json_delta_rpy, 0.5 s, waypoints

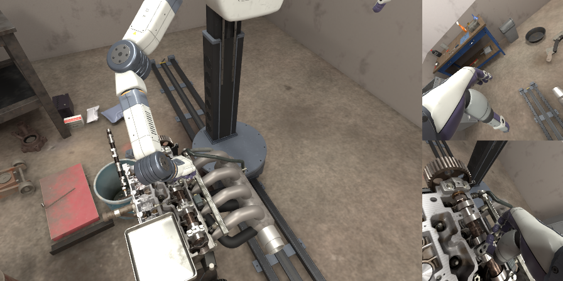R 426 -441 738, 0 -1 -100, -53 85 -1, 1, tips 25 37 104, 18 63 108, 6 43 74, -10 40 66, -21 39 59. L 622 -13 1260, 0 0 -100, -100 0 0, 96, tips 15 12 123, 21 -106 124, 4 -106 125, -13 -107 122, -28 -104 102. Base. Camera 921 -562 1474, -61 29 -74, 44 90 -1

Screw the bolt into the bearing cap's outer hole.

{"right": {"position": {"x": 9.2, "y": 3.3, "z": 1.0}, "rotation": {"roll": 0.3, "pitch": 0.4, "yaw": 17.0}, "grip": 0.16, "thumb": {"thumb_x": -16.6, "thumb_y": -15.3, "thumb_z": 4.3}, "index": {"index_x": 0.5, "index_y": 0.1, "index_z": -0.7}, "middle": {"middle_x": 0.0, "middle_y": 0.1, "middle_z": 0.2}, "ring": {"ring_x": -0.1, "ring_y": 0.1, "ring_z": -0.9}, "little": {"little_x": -0.7, "little_y": 0.1, "little_z": -0.5}}, "left": {"position": {"x": 3.3, "y": 0.1, "z": -1.9}, "rotation": {"roll": -0.1, "pitch": 0.2, "yaw": 0.0}}, "base": {"forward": 0.1, "left": 0.0, "turn_left": 0.0}}
